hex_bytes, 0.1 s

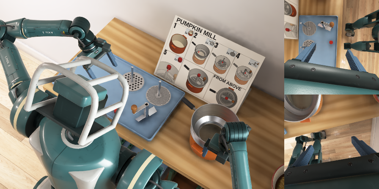R 307 1167 549, 0 100 0, 83 0 -56, 110. L -102 1111 889, 38 91 -17, -68 15 -72, 88. Base. Camera 1393, 3 82 58, 100 -3 0

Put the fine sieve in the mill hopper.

8008008008008008000007068437757FB832787232800800800
